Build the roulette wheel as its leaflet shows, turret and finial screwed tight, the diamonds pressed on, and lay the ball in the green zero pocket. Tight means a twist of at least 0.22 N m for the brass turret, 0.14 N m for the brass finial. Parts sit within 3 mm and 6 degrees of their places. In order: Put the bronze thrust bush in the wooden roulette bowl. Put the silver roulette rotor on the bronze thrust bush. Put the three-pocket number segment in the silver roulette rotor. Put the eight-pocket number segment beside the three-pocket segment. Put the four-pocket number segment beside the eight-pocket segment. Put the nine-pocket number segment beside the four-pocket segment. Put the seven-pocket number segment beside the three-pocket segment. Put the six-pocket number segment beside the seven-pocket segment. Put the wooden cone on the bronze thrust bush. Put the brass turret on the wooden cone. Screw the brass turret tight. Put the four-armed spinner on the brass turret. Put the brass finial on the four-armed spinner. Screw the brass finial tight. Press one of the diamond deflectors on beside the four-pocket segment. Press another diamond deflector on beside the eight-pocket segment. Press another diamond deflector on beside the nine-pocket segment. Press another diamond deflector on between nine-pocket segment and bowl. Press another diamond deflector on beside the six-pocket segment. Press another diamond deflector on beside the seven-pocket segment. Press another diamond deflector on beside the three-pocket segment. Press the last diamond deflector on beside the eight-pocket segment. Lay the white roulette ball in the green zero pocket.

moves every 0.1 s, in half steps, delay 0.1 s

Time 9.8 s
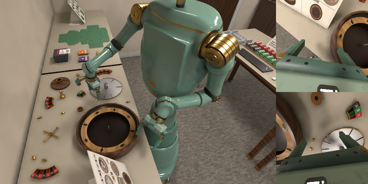C543 R432705461503600499441503580109e471647525 L514698369458582461431499573110e605659418

R487504489500500500460 L506492502500518502500
R481506487 L508488502500524502500
R475506483 L510486503500530502500
R471508480 L510486505500534502500
R463508476 L512486507500536502500
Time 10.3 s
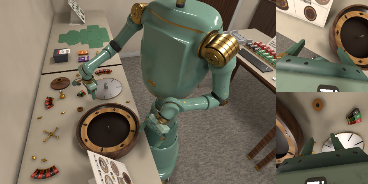C543 R427706458503600499441503580056e469647520 L516695370450581471448499586110e612658410

R459508474 L512484507500536504500
R458510472 L512484505500534504500
R458512470 L514484505500534502500
R460510472 L514484505500536502500
R463512474 L514484505502536502500
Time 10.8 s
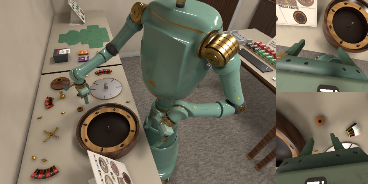C543 R417709451504600499441503580056e464647508 L520692371441580486476499597110e623653392

R467516478 L514484507502534502500
R471520482 L514484507500534504500
R479526487 L514486507500536504500
R488532491 L514486507500536502500
R494532496 L516486505500532502500
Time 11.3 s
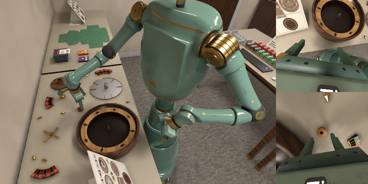C543 R409715445504600499441503580056e460645497 L524687373438578509512498599110e630643373

R498528500 L514486505500530502500
R500522500 L512486505500528502500
R500520500 L512488505500524502500
R500518500 L510492505502520502500
R502514500 L506494504502516502500
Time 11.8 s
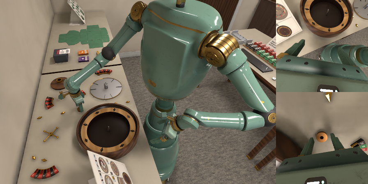C543 R408722445503600499441503580056e460645493 L527684374441577524537499593110e631632359

R502510500 L506494502500510502500
R500506502 L504496502500508500500
R500502502
hold
R500500500
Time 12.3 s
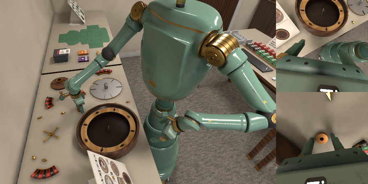C543 R408724445503600499441503580056e460646491 L528683375443577529544499590110e631628355

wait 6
R500500500500498500460
R500500500500498500460
R500500500500500500460
R500498502500500500490
R500498502500500500490
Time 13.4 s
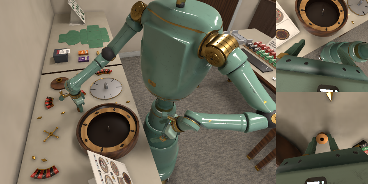C543 R408724445503600499440503580037e460646491 L528683375443577529544499590110e631628355

R500500500500500500490
hold
hold
hold
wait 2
R502486502
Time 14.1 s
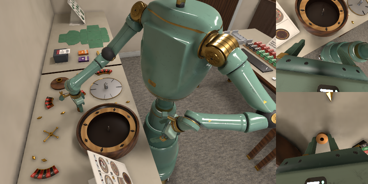C543 R408724445503600499440503580037e460645491 L528683375443577529544499590110e631628355

R502470502
R500448502
R504428498
R513414491500502500500
R527418480
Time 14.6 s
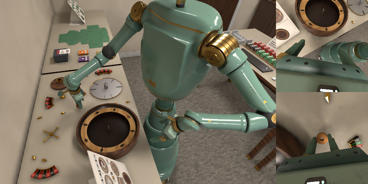C543 R408714445503600499440503580037e460646497 L528683375443577529544499590110e631628355

R548444459500496498500
R567472442500492498500
R580490432502490498500
R582496435500490500500
R580498434500492500500
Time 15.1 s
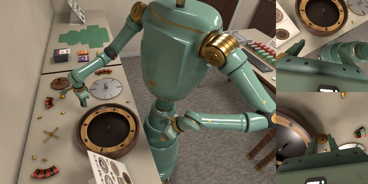C543 R422701433503600499437502578037e463648496 L528683375443577529544499590110e631628355

R580498434500492498500
R578498432500492500500
R578498434500492500500
R574498438498492500500
R567498442498492500500
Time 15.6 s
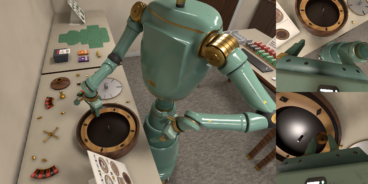C543 R444701415503600500431502572037e471652484 L528683375443577529544499590110e631628355

R561502449500492498500
R553506457
R542512466
R534516474
R523516483
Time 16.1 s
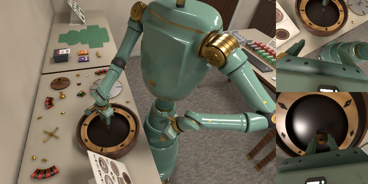C543 R459703402503600500428502569037e477653474 L528683375443577529544499590110e631628355

R513512491
R506504494
R502500498
hold
hold
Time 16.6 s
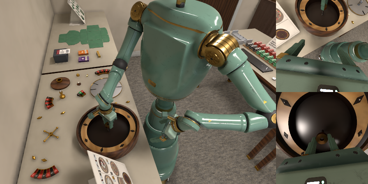C543 R463705399503600500428503569037e479653471 L528683375443577529544499590110e631628355

hold
hold
R500498500
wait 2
R498508502
R498516504498498502500
R498522504
R500524504
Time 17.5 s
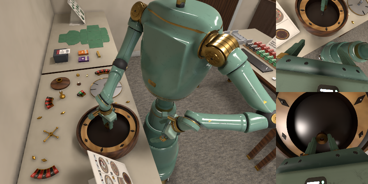C543 R462707399503600499427503569037e479653472 L528683375443577529544499590110e631628355

R500526502
R500526502
R500524500
R500524500
R500524500
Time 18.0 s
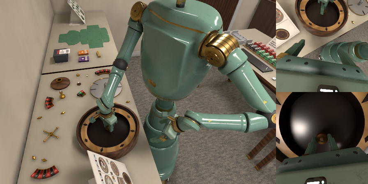C543 R462715400503600499427503568037e479653472 L528683375443577529544499590110e631628355

R500524500
R500520500
R500516500
R500508500
hold
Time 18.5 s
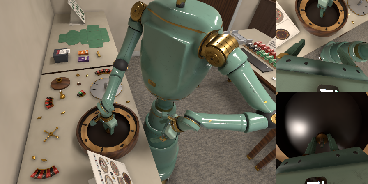C543 R462721400503600499427503568037e480653470 L528683375443577529544499590110e631628355

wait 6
R500500502500500500515
R500500502500500500511
hold
R500500500
hold
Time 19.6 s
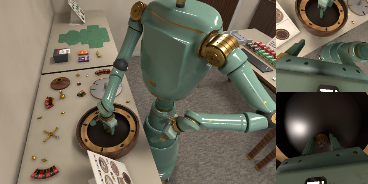C543 R462721400503600499427503568048e480653470 L528683375443577529544499590110e631628355

hold
R502488500
R502472500
R500452500
R500436504
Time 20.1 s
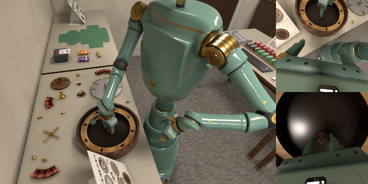C543 R462717400503600499427503568048e480653471 L528683375443577529544499590110e631628355

R499424518502502498500e491502522
R496426540
R490450566502506498500
R487478587502510500500
R484494597502510500500
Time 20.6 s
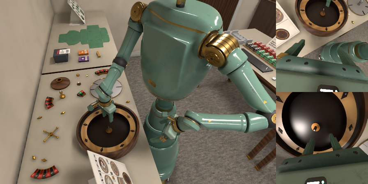C543 R461700410503600499429503571048e478655480 L528683375443577529544499590110e631628355

R484500599500508498500
R484502599500508498500
R484500599502508500500
R484500599502508500500
R484502599502510500500
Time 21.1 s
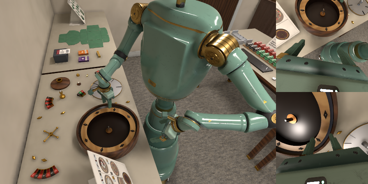C543 R457700436503600498435503576048e478656505 L528683375443577529544499590110e631628355

R484504597502510498500
R485506595502510498500
R483508595500510500500
R481512595500510500500e515464583
R480516597502510500500
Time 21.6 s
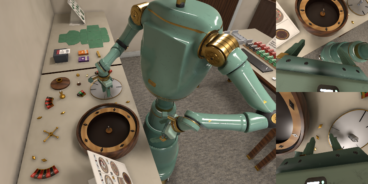C543 R452701463503600498443503582048e479649530 L528683375443577529544499590110e631628355

R483520595502510500500
R483518589500510500500
R483516583500510500500e519462553
R486514573500510500500
R488512563500508500500
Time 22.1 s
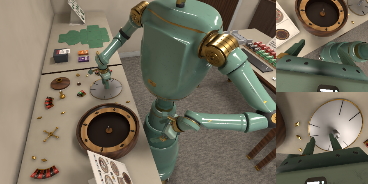C543 R447706487503600498450503587048e484638548 L528683375443577529544499590110e631628355

R491510552502506500500
R492508542502506500500
R494506530
R497502520
R499500510
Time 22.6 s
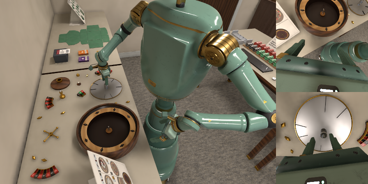C543 R445708499503600498455503589048e486632555 L528683375443577529544499590110e631628355

hold
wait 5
R500500500
R500506500
R500516500
R500528502500502502500
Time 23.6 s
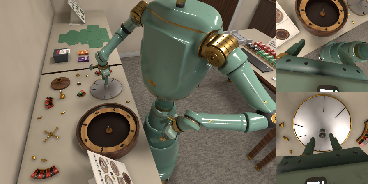C543 R445709499503600498455503589048e487631555 L528683375443577529544499590110e631628355

R500542502
R500546500
R500542500
R500532502
R500524502
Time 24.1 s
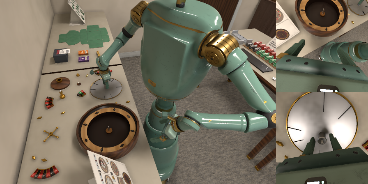C543 R445719500503600498456503590048e489637551 L528683375443577529544499590110e631628355

R500514500
hold
R500500500
hold
hold
R500500500500500500460
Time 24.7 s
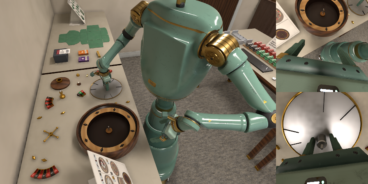C543 R445723500502600498456503590048e490639550 L528683375443577529544499590110e631628355

R500500500500500500460
R500500500500500500466
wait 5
R500486500
R500470500e499488510
R498444498
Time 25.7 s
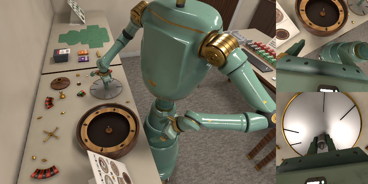C543 R445723500503600498456503590027e490638550 L528683375443577529544499590110e631628355

R500420498
R500408494
R501412484500498498500
R504438458500496498500
R510466428500494500500e474528466
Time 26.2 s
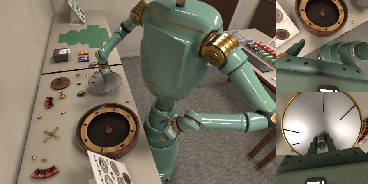C543 R445703498503600498455503589027e485628557 L528683375443577529544499590110e631628355

R513484413500494500500 L502500498
R515490409498496500500
R517494409498496500500
R517494409498494500500
R517494409498494500500e492552423
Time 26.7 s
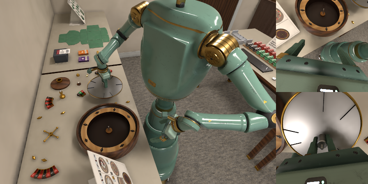C543 R448700476503600499452502587027e479640543 L528683375443577529544499590110e631628355

R517492407498496500500
R517494407498496500500
R515494409498494500500
R517494411
R517494411498496500500
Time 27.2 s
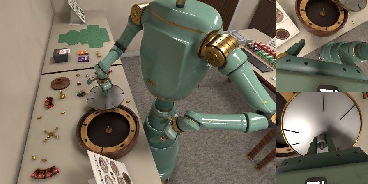C543 R452700452503600499447502585027e476651521 L528683375443577529544499590110e631628355

R517494411498494500500
R517494413e507514414
R517494411498496500500
R517494411500494500500
R515492413
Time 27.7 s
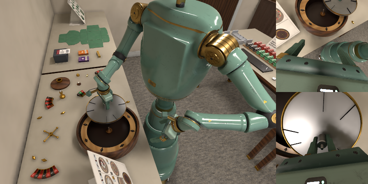C543 R457700427503600499444502583027e476656498 L528683375443577529544499590110e631628355

R515494415498496500500
R514498425498496500500
R514502437498496500500
R513510451
R510516467
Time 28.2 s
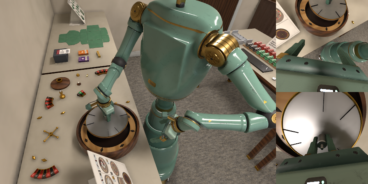C543 R460701407503600500441502581027e477653477 L528683375443577529544499590110e631628355

R507516478
R503510486
hold
hold
R502496502
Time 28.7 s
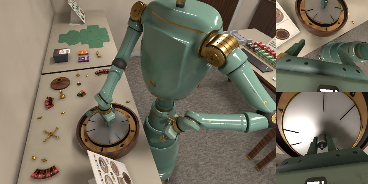C543 R461705399503600499440502580027e478652472 L528683375443577529544499590110e631628355

hold
hold
hold
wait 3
R502500502
R504506502
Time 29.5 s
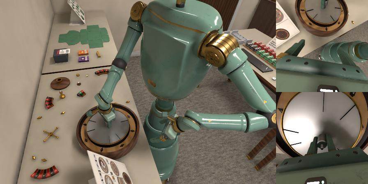C543 R462705400503600499440503580027e478652472 L528683375443577529544499590110e631628355

R504510502
R502512500
R500512500
R500512500
R502512500
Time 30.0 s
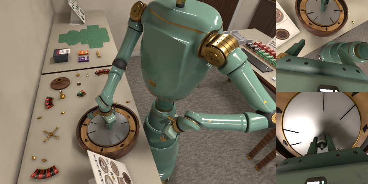C543 R462710400503600499440503580027e478652472 L528683375443577529544499590110e631628355

R502512500
R502512500
R502510500
R502510500
R500508500
